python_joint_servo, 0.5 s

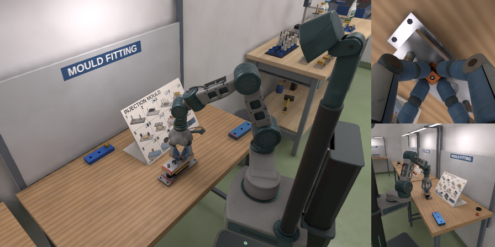R joints 78 -96 16 110 0 53 -53, 436 -49 941, 0 0 -100, 31 95 0, 20, tips 0 -18 155, 20 0 156, 0 21 156, -21 0 156. Torso joints 590. Base. Camera 42 817 1819, 32 -74 -59, -92 -39 -1
arm.servo_j([1.367, -1.684, 0.284, 1.922, -0.005, 0.933, -0.931])
arm.gripper.move(0.020)
arm.move_thumb(0.000, -0.018, 0.155)
arm.move_index(0.020, 0.000, 0.156)
arm.move_middle(0.000, 0.021, 0.156)
arm.move_ring(-0.021, 0.000, 0.156)
torso.move(0.590)
base.move(0.000, 0.000, 0.000)

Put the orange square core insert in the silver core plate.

arm.servo_j([1.375, -1.694, 0.200, 1.925, -0.002, 0.971, -0.932])
arm.gripper.move(0.037)
arm.move_thumb(0.000, -0.032, 0.158)
arm.move_index(0.025, 0.000, 0.157)
arm.move_middle(0.000, 0.025, 0.157)
arm.move_ring(-0.025, 0.000, 0.157)
